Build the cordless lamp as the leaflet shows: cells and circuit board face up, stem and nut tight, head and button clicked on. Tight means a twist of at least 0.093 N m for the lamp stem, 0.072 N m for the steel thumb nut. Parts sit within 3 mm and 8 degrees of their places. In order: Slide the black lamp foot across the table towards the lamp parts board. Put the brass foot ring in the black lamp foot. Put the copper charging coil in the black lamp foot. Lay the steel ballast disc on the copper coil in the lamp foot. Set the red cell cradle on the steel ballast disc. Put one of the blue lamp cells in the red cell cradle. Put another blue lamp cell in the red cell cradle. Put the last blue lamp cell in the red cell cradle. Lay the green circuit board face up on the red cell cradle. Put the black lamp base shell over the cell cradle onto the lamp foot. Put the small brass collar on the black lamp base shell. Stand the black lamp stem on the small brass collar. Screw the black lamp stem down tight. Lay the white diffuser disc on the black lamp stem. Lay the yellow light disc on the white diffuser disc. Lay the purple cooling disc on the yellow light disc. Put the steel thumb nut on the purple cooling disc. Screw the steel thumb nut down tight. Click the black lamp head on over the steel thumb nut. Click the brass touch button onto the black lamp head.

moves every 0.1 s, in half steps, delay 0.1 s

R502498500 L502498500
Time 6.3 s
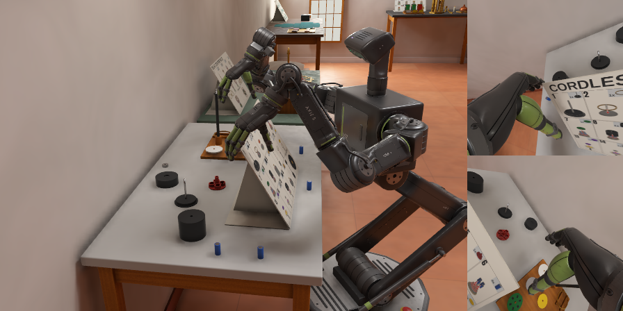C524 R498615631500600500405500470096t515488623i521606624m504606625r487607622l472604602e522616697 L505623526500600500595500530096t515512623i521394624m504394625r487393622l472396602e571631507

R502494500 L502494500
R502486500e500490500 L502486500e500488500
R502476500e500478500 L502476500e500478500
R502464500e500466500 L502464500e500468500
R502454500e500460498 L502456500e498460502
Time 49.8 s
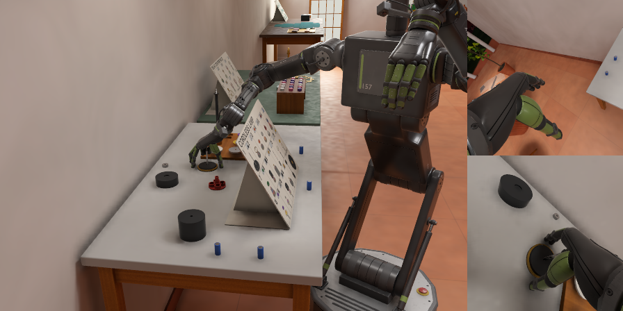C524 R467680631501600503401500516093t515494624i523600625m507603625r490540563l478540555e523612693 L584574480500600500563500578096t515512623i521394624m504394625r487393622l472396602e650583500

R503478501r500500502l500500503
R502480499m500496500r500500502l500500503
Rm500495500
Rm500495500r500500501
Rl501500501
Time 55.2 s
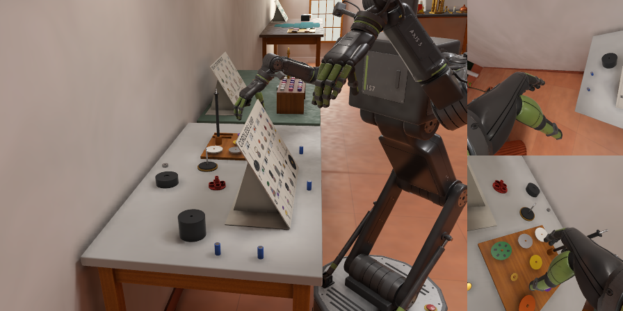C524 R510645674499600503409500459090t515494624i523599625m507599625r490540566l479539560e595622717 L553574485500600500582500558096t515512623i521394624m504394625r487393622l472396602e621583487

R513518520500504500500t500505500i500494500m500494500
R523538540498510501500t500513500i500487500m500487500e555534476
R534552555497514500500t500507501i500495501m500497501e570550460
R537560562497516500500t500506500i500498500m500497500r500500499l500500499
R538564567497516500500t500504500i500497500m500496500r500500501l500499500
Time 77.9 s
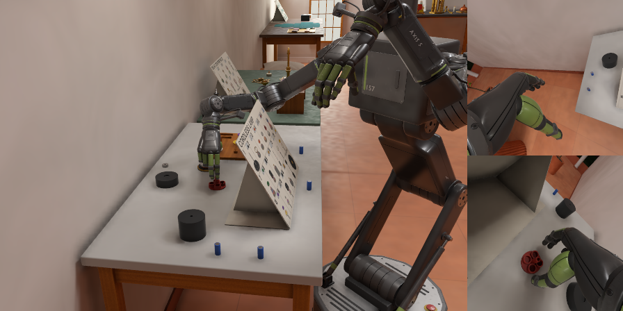C524 R477668592500600500496500400070t515504625i524589626m506590626r490541566l479539560e530627667 L553574485500600500582500558096t515512623i521394624m504394625r487393622l472396602e621583487

hold
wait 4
R501498502
hold
hold
hold
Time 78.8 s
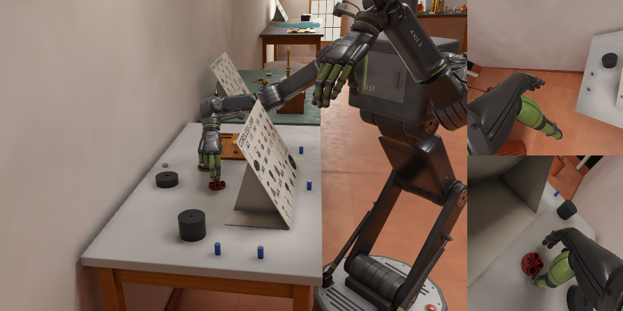C524 R478668592500600500497500400070t515504625i524589626m506590626r490541566l479539560e530627666 L553574485500600500582500558096t515512623i521394624m504394625r487393622l472396602e621583487

Rm500499500
Rt500497500i498504500m499490498
Rt500491500i495510500m498469484
Rt500486499i494514498m499460464
Rt500487499i493511498m501467454
hold
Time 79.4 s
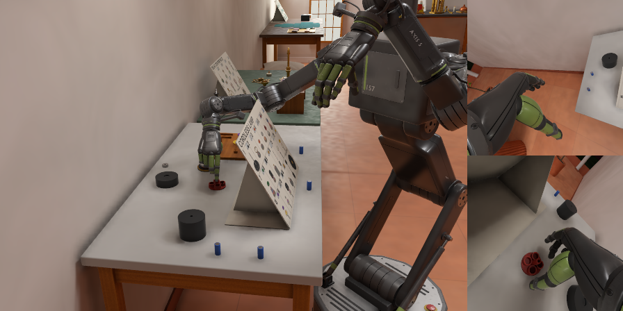C524 R478668592500600500497500400069t515493624i519601625m505552600r490541566l479539560e530627666 L553574485500600500582500558096t515512623i521394624m504394625r487393622l472396602e621583487

Rt500497499
Rm500500495
Rm500500498
R500498500t500515501i500490501
R500504500t500517502i500489502
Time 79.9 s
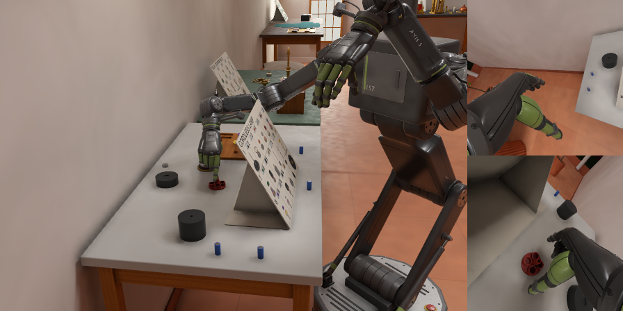C524 R477668592500600500497500400071t515488623i515605624m506544575r490541566l479539560e530627666 L553574485500600500582500558096t515512623i521394624m504394625r487393622l472396602e621583487

R503512500t500515501i500486501
R503518500t500512500i500488500
R501522502t500511500i500489500
R501524502t500513500i500489500
R503518500t500511500i500488500
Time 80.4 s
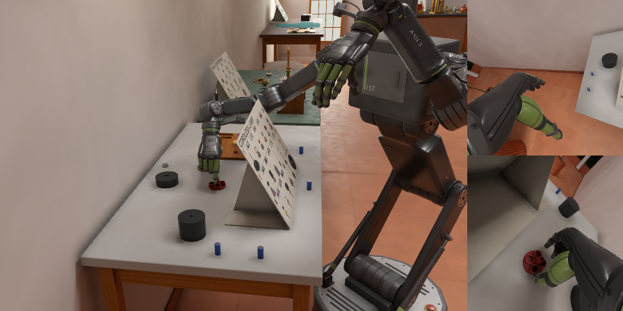C524 R477673592500600500497500400037t515512625i515584626m506543574r490541566l479539560e531628665 L553574485500600500582500558096t515512623i521394624m504394625r487393622l472396602e621583487

Rt500509500i500489500
R503500500t500499500i500498500
Rt500504499i500494499m500500498r500500498l500500498
Rt500504500i500494500m500501500r500499500l501500500
Rt500504500i500495500
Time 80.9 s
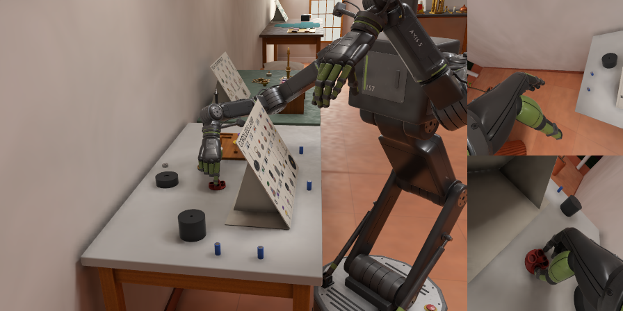C524 R477675592500600500497500400022t515521624i515572625m506543573r490541565l479539559e531629665 L553574485500600500582500558096t515512623i521394624m504394625r487393622l472396602e621583487

Rt500504500i500496500m500500501r500500501l500500501
Rt500504500i500495500
Rt500504500i500495500
Rt500504500i500495500
Rt499505500i500494500
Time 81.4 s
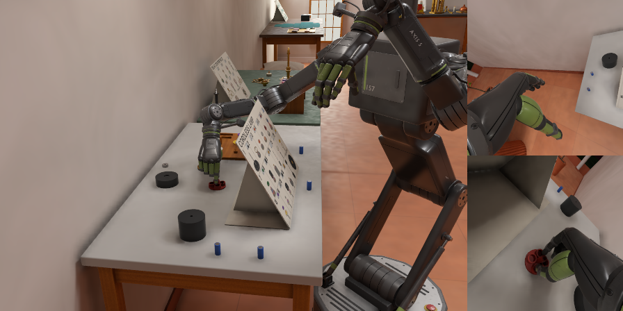C524 R477675592500600500497500400012t516528624i515565626m506543574r490540566l479539560e531629665 L553574485500600500582500558096t515512623i521394624m504394625r487393622l472396602e621583487

Ri500494500
Rt500504500i501494500
Rt500505500i501494500
Rt500505500i501494500
Rt500503499i500496499
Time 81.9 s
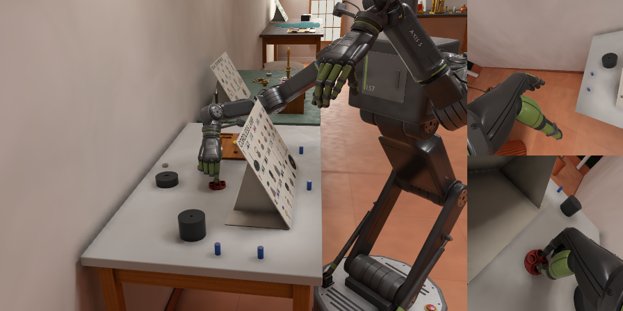C524 R477675592500600500497500400003t515533625i516558626m506543574r490540566l479539560e531629665 L553574485500600500582500558096t515512623i521394624m504394625r487393622l472396602e621583487

Rt501506498i501493497m500500497r500500498l500500498
Rr500500497l501500497
R503492500t501510498i501491498m500500497
R503486500i501492498m500500497r500500497l501501498
R501480502t501508498i501492498m500500497r500500497l500500498
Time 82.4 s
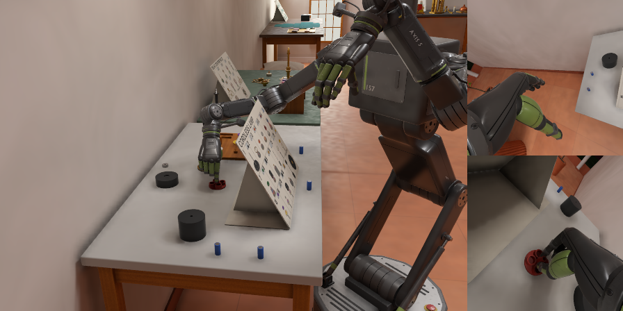C524 R477674592500600500497500400002t515534625i516557626m506544571r490540563l479539557e531629665 L553574485500600500582500558096t515512623i521394624m504394625r487393622l472396602e621583487

R503480500t501506499i501493498m500500497l500500498
R502484499t501506498r500501498l500500498
Rl500501499
Rt501507498
hold
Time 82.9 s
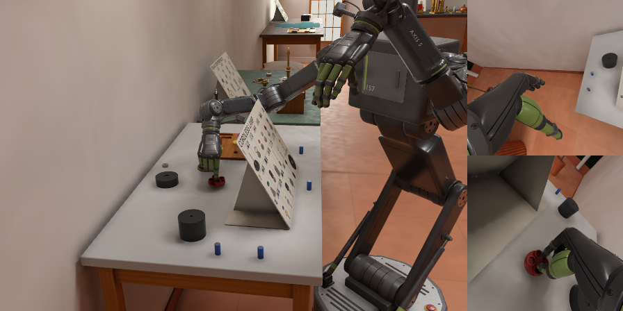C524 R477671592500600500497500400002t515533625i516556626m506544568r490541560l479540554e531628665 L553574485500600500582500558096t515512623i521394624m504394625r487393622l472396602e621583487

R504494502
R500472510
R496446521498500501500
R493422530
R493408538497500500500
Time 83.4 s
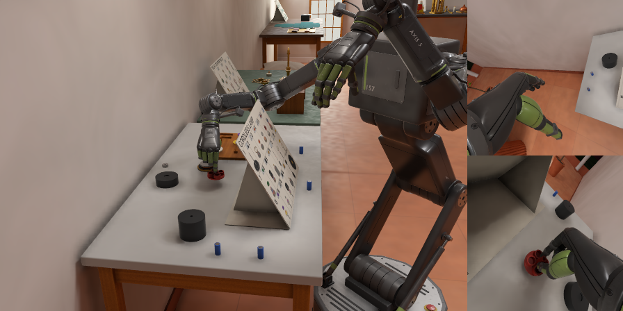C524 R476664595500600499497499400002t514533625i516556626m506544568r490541560l479541554e530626667 L553574485500600500582500558096t515512623i521394624m504394625r487393622l472396602e621583487

R491410547
R488424557496500498500
R484454572
R481482587499500498500
R477502595499500498500
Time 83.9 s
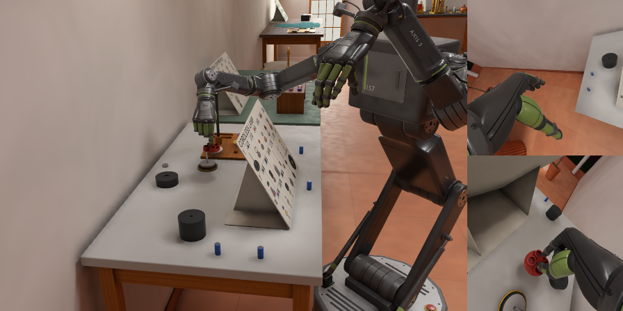C524 R472646610501600497497497400002t514533625i516556626m506544568r490541560l479541554e528618676 L553574485500600500582500558096t515512623i521394624m504394625r487393622l472396602e621583487

R474510592497500500500
R478516577497500500500
R488516557
R494508532
R500502510
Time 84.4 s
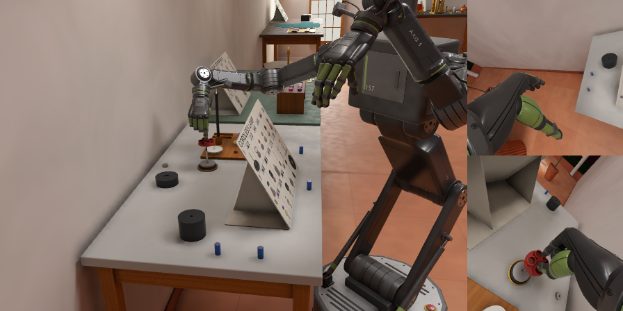C524 R467650630501600494496494400002t514533625i516556626m506544568r490541560l479541554e531615684 L552574486500600500582500558096t515512623i521394624m504394625r487393622l472396602e621583487

hold
hold
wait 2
R504496499
hold
hold
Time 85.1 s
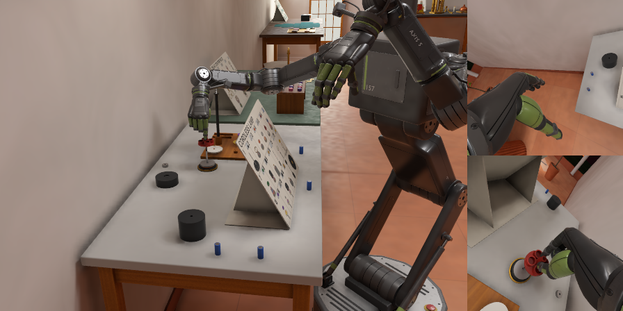C524 R467650631501600495496495400002t514533625i516556626m506544568r490541560l479541554e531615685 L553574485500600500582500558096t515512623i521394624m504394625r487393622l472396602e621583487

R504500502
R504504505499500498500
R504508505
R502512503
R503514500
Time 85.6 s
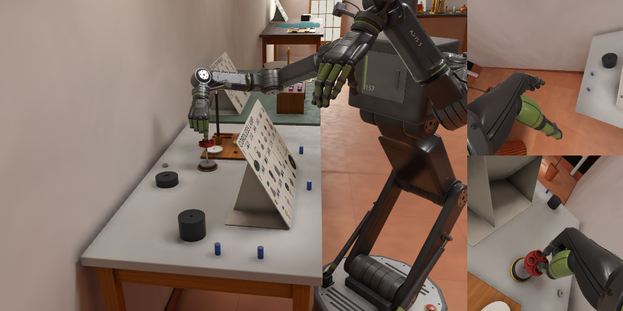C524 R467652631502600494496494400002t514533625i516556626m506544568r490541560l479541554e532616685 L553574485500600500582500558096t515512623i521394624m504394625r487393622l472396602e621583487

R502516499
hold
Rt502506499m500500501r500500501l500500501
R503498500
hold
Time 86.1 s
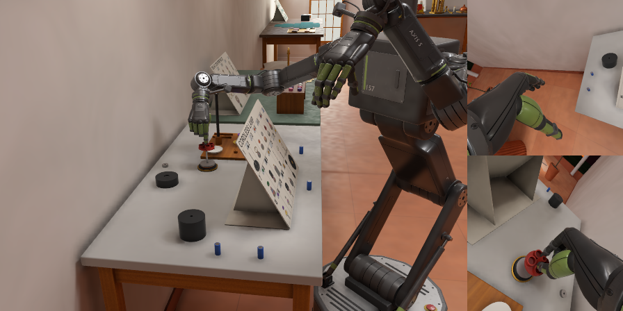C524 R467655631502600494496494400002t515533625i516556626m506544568r490541560l478541555e532617684 L553574485500600500582500558096t515512623i521394624m504394625r487393622l472396602e621583487

R503500500
R503518500
R504540502
R506552501
R506552501
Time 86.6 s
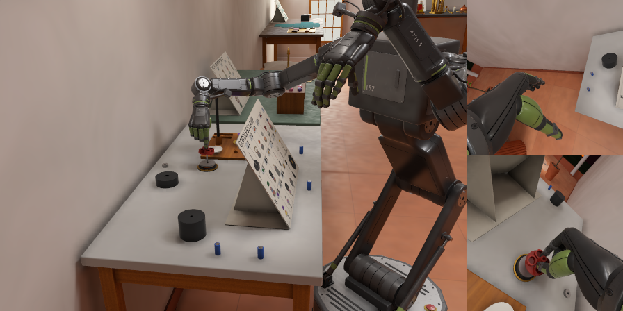C524 R467661632502600494496494400002t515533625i516557626m506544568r490541561l478541555e533618684 L553574485500600500582500558096t515512623i521394624m504394625r487393622l472396602e621583487

R506542501
R506526501
R504512499t501507498i501492497m500500499
Rt502508498i502491497r499500499l501500499
Rm500500498r499501498
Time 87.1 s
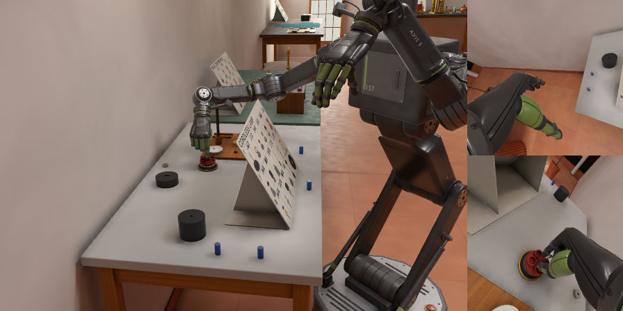C524 R467669631502600494496494400002t515534625i516557626m506544568r490541561l478541555e534622682 L553574486500600500582500558096t515512623i521394624m504394625r487393622l472396602e621583487

Rt502506498i501493498
Rt501504499i500495499m500500499r500500499
Rt500501500i500498500m500500501r500500501
Rt500499500i500501500l500500501
Rt500497500i500503499r500500501
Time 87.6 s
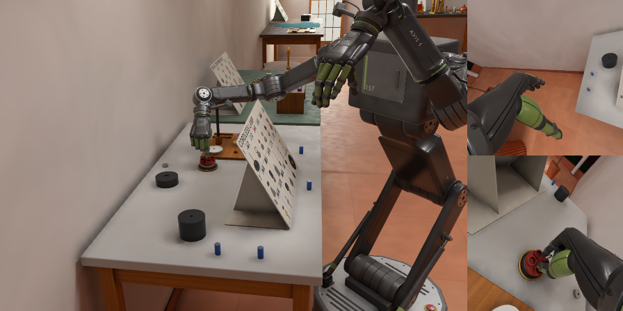C524 R467669631502600494496494400003t514533625i516558627m506544567r490541560l479541554e534622682 L553574486500600500582500558096t515512623i521394624m504394625r487393622l472396602e621583487

Rt501495500i500505499
Rt500489499i499514498m500500502r500500502l500500502
Rt500493499i499511499m500499504r500499503l501498503
Ri499507500m500500505r500498503
Ri500501500m500499503r500499503l501499503
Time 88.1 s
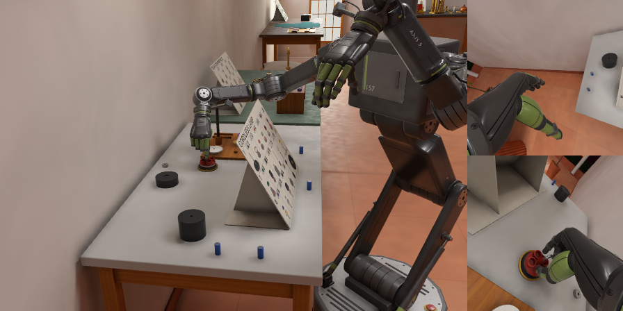C524 R467669631502600494496494400018t515524624i515570625m506543571r490541563l479539557e534622682 L553574485500600500582500558096t515512623i521394624m504394625r487393622l472396602e621583487

Rt500501500m500500503l500500502
R503494500m500501503r500500502
R503472500i500499500r500500501
R506448501
R525438506500494500500e503474530
R550444513501484502500t501504500i500496500
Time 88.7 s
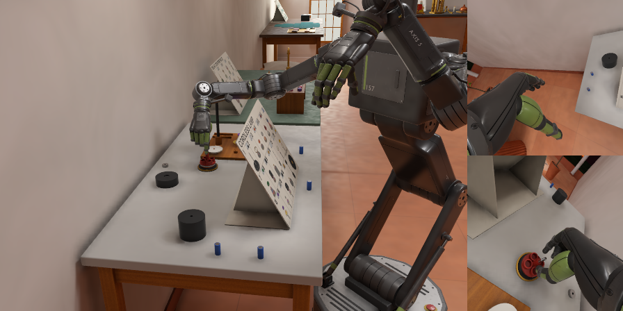C524 R468662632502600494497494400017t515525624i515569625m506544575r490540566l479539560e534620684 L552574485500600500582500558096t515512623i521394624m504394625r487393622l472396602e621583487

R578472521501474502500m500500499
R599498528500468500500t500504500
R608512531500466500500t500503500i500496500
R608514531501464502500t500503500
R611514531500464500500t500503500i500496500
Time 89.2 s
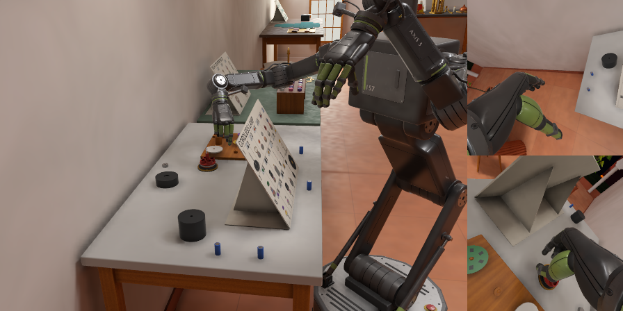C524 R490659638502600496523496403010t515530624i515565625m506544574r490540566l479539560e543614700 L553574486500600500582500558096t515512623i521394624m504394625r487393622l472396602e621583487

R612514533500464500500t500501500i500499500e556490548
R612516536500464500500t500505499i500495499m500500498r500501498l500500498e565510539
R612518536501464502500t500501500i500499500m499500500r500501500l501500500
R611516534501464502500t500504499i500495499m500500499r500500499l500500499
R610514533503466500500t500499500i500499500m500500501r500500501l500500501
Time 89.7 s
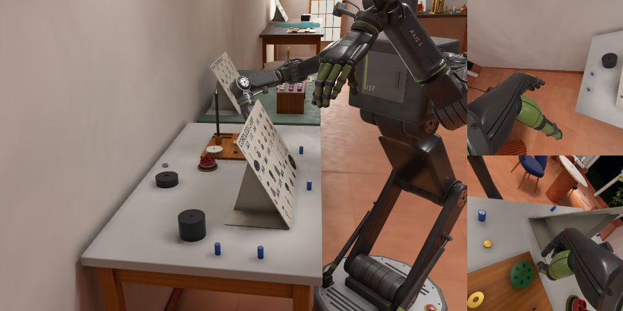C524 R519663647501600497553497416004t515533624i516560625m506544573r490541565l479539559e559613712 L553574485500600500582500558096t515512623i521394624m504394625r487393622l472396602e621583487

R610514533503466500500t500504499i501496499m500500499r500500499l500500499
R611514531503464500500t500497501i500503501m500500501r500500501l500500501
R611512531503464500500t499495501i499505501
R608512531503466500500t500492501i499509501
R586510525503474500500t500492500i499508500
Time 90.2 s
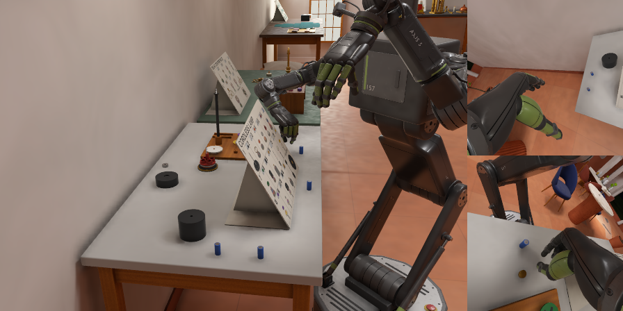C524 R548667656500600499578499437006t515531624i516562625m506544574r490540566l478539559e579617718 L553574485500600500582500558096t515512623i521394624m504394625r487393622l472396602e621583487

R559506515502482499500
R530504507500490500500t500497500
R510502503500496500500
hold
hold
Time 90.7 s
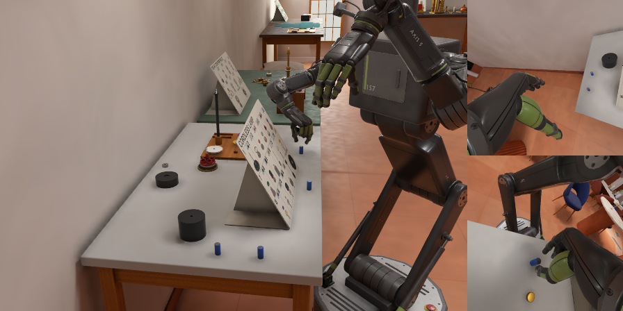C524 R559669659500600500585500447016t515525624i515568625m506544574r490540566l478539560e589616720 L553574485500600500582500558096t515512623i521394624m504394625r487393622l472396602e621583487

hold
R502498499
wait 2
R500500500
hold
R502498499
hold
R502508499
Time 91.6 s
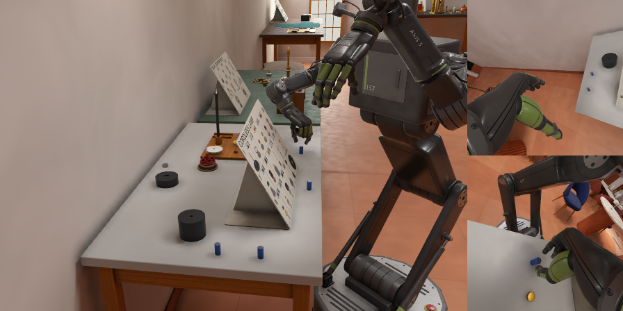C524 R559669659500600500585500447017t515525624i515568625m506544574r490540566l478539560e588616720 L553574485500600500582500558096t515512623i521394624m504394625r487393622l472396602e621583487

R504524499
R504532499
R503530500
R502520499
hold
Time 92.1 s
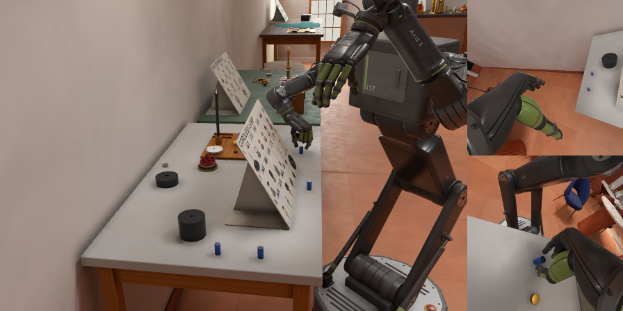C524 R559675658500600500584500447017t515525624i515568625m506544574r490540566l478539560e589617719 L553574485500600500582500558096t515512623i521394624m504394625r487393622l472396602e621583487

hold
Rt500505500i500496500
R503498500
Rt500505500i500496500
Rt500504500i500495500
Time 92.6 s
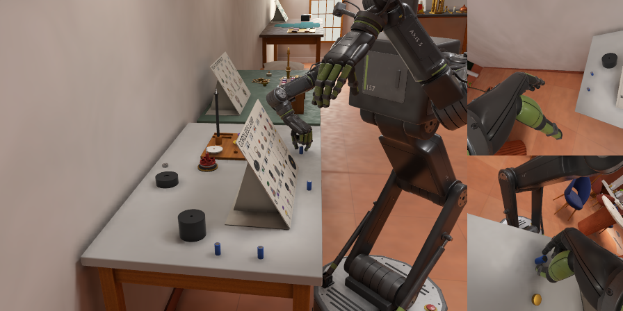C524 R559676658500600500585500447011t515529624i515565625m506544574r490540566l478539560e589618719 L553574485500600500582500558096t515512623i521394624m504394625r487393622l472396602e621583487

Rt500504500
Rt500504500i501495500
Rt500504500i501495500
Rt500501500i500498500
Rt500504498i500495498m500500498r500500498l501500498
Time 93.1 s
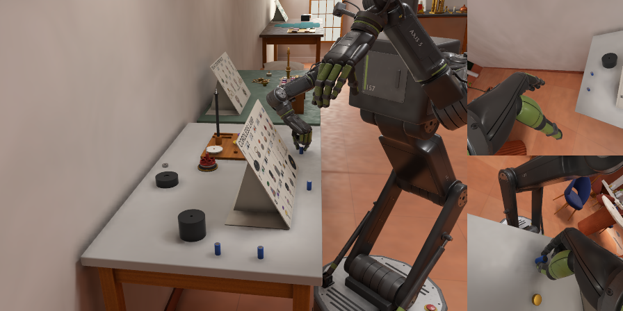C524 R559676658500600500584500447005t515532625i516561626m506544574r490540566l478539560e589618719 L553574485500600500582500558096t515512623i521394624m504394625r487393622l472396602e621583487

Rt500505498m500500497r500500497
Rt500507498i501494498m500500497l501500497
R502492499m500500497r500500497
R502486499t501507499m500500497l500500498
R502484499t501506499m500500497r500501498l500501498
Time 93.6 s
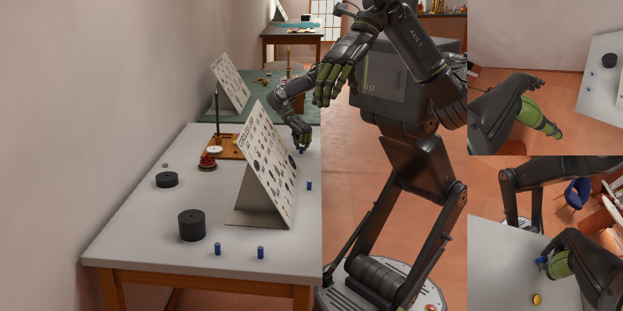C524 R559676658500600500584500446004t515533624i516560625m506544571r490540563l479539557e589618719 L553574486500600500582500558096t515512623i521394624m504394625r487393622l472396602e621583487

R502484499
R502488499
hold
hold
hold
R478482494500512500500
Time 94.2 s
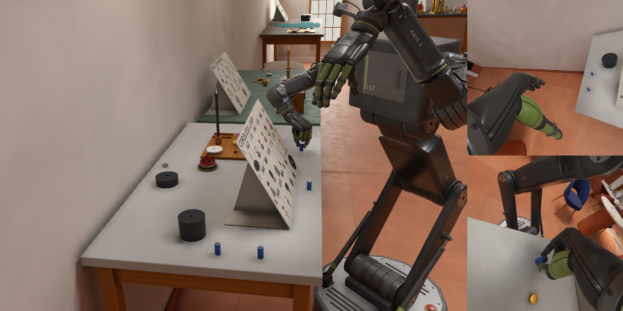C524 R559673658500600500585500447004t515533624i516560625m507544568r490541561l479540555e588617719 L553574485500600500582500558096t515512623i521394624m504394625r487393622l472396602e621583487

R454464489500526500500
R442454486500532500500
R436452485500534500500e466496498
R434452485500536500500
R432454483500538500500
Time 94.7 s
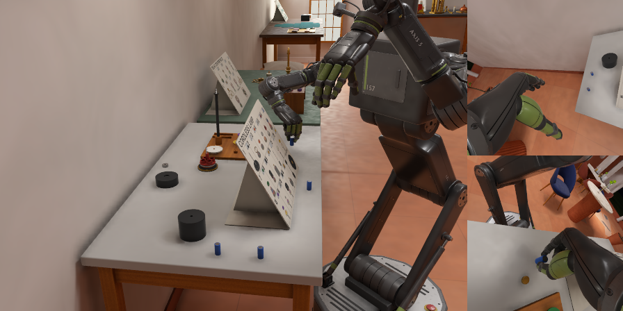C524 R547664656500600500571500430004t515533624i516560625m507544568r490541561l479540555e583617718 L553574485500600500582500558096t515512623i521394624m504394625r487393622l472396602e621583487

R428462481500538500500
R427472480500536500500
R424482479500536500500
R422490479501536502500
R420494480500536503500e454480492
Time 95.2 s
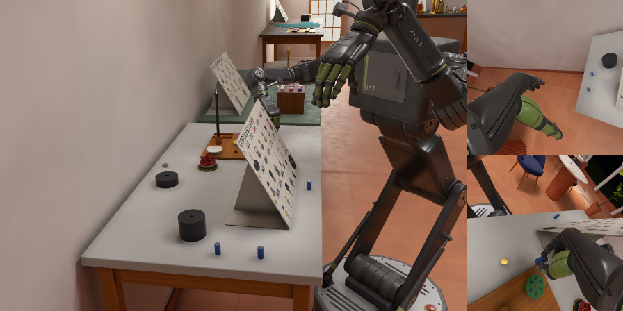C524 R527656651501600500543499410004t515533624i516560625m507544568r490541561l479540555e571616716 L553574485500600500582500558096t515512623i521394624m504394625r487393622l472396602e621583487

R420494480500536503500
R423496481500536503500
R423496481501536502500
R422498479500536500500
R422498479498536501500
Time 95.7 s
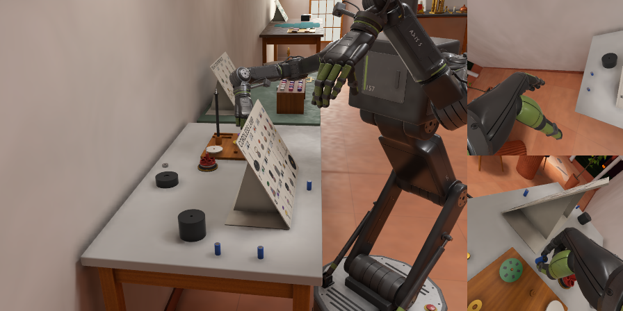C524 R505655645501600500511500401004t515533624i516560625m507544568r490541561l479540555e558609714 L553574486500600500582500558096t515512623i521394624m504394625r487393622l472396602e621583487

R422500479500536503500e454456485
R422500479500536503500e453458481
R422498483500538503500e461488475
R422498483500538503500
R422500479501536502500
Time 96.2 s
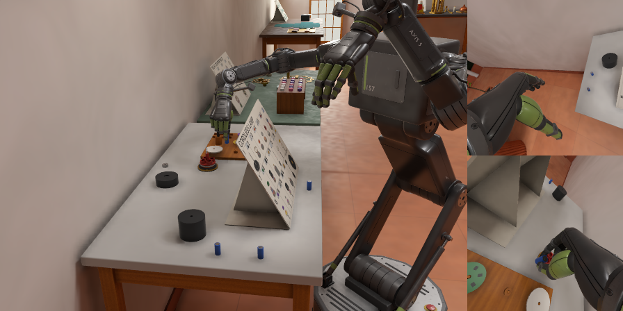C524 R484655640501600500477500403004t515533624i516560625m507544568r490541561l479540555e546601708 L553574485500600500582500558096t515512623i521394624m504394625r487393622l472396602e621583487

R423504478501534502500
R443514481501532502500
R466522488501528502500
R486516495500516503500
R500506497
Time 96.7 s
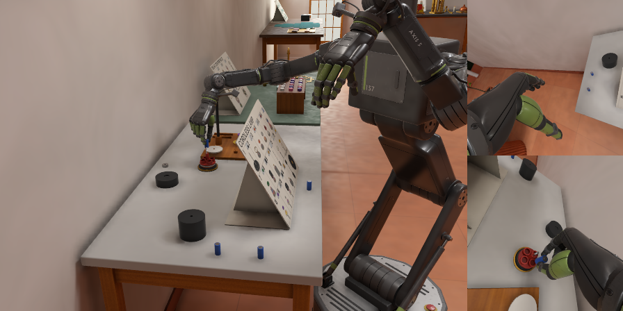C524 R466658636501600500448501414004t515533624i516560625m507544568r490541561l479540555e539611698 L552574485500600500582500558096t515512623i521394624m504394625r487393622l472396602e621583487

hold
hold
hold
hold
R502500499500510500500
R502504499500518500500
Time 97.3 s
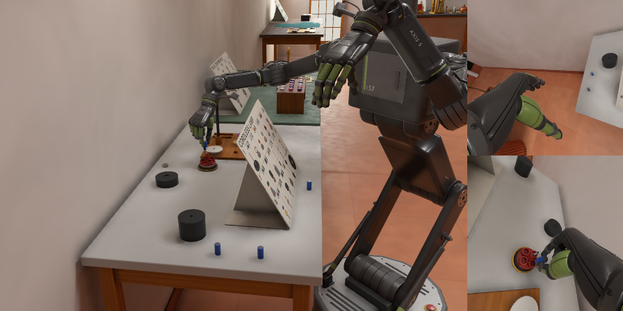C524 R466659636500600500446500416004t515533624i516560625m507544568r490541561l479540555e539611698 L553574485500600500582500558096t515512623i521394624m504394625r487393622l472396602e621583487

R502510499501518502500
R503518498501516502500t502506499m500500499r500500499l500500499
R503528498
R502532499
R500522500502500499500
